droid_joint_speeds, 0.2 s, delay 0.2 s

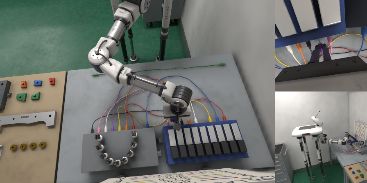R joints 25 87 -89 97 80 -88 62, 755 215 54, 13 2 -99, 18 -98 0, 13. Torso joints 605. Base. Camera 945 106 824, -38 -10 -92, -10 99 -6

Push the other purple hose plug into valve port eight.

[-0.03, 0.00, 0.00, -0.05, 0.00, 0.00, -0.02, 1.00, 0.000, 0.000, 0.000, 0.00]
